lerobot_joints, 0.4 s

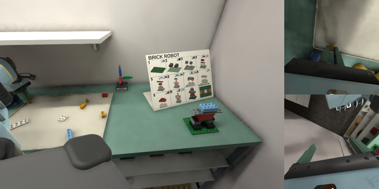R joints 34 120 48 122 -36 108 -126, 270 -310 326, 0 0 -100, 0 100 0, 110. L joints 118 100 -87 22 90 -91 64, 78 891 29, -1 0 -100, -61 -79 1, 15. Torso joints 340. Base. Head 45 35. Camera 198 62 417, 58 58 -57, 71 -71 0
{"right_j1.pos": 33.6, "right_j2.pos": 119.6, "right_j3.pos": 48.1, "right_j4.pos": 121.8, "right_j5.pos": -35.7, "right_j6.pos": 108.0, "right_j7.pos": -125.9, "right_grip.pos": 100, "left_j1.pos": 117.5, "left_j2.pos": 99.9, "left_j3.pos": -86.8, "left_j4.pos": 21.6, "left_j5.pos": 90.4, "left_j6.pos": -90.6, "left_j7.pos": 63.9, "left_grip.pos": 13, "t1.pos": 339.6, "forward.pos": 0.0, "left.pos": 0.0, "turn_left.pos": 0.0, "pan.pos": 45.0, "tilt.pos": 34.9}

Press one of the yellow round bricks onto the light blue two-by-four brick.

{"right_j1.pos": 33.7, "right_j2.pos": 119.6, "right_j3.pos": 48.1, "right_j4.pos": 121.8, "right_j5.pos": -35.7, "right_j6.pos": 108.1, "right_j7.pos": -125.9, "right_grip.pos": 100, "left_j1.pos": 112.8, "left_j2.pos": 101.7, "left_j3.pos": -76.4, "left_j4.pos": 25.5, "left_j5.pos": 85.7, "left_j6.pos": -94.0, "left_j7.pos": 66.0, "left_grip.pos": 0, "t1.pos": 339.6, "forward.pos": 0.0, "left.pos": 0.0, "turn_left.pos": 0.0, "pan.pos": 45.0, "tilt.pos": 34.9}
